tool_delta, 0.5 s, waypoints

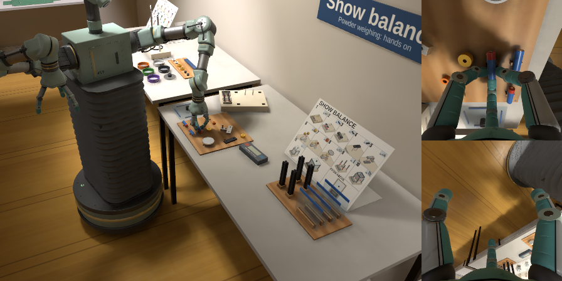R -582 725 1262, 0 100 0, 77 0 64, 142, tips 0 -82 147, 71 41 147, -71 41 147. L -41 1006 1552, 0 100 0, -57 0 -82, 12, tips 0 15 146, 12 -8 146, -11 -6 145. Base. Camera 1029, 1 58 82, 100 -2 0

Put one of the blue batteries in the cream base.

R500500500500500500500 L471430466503497512488t500494497i492506496m505502498 B500500500
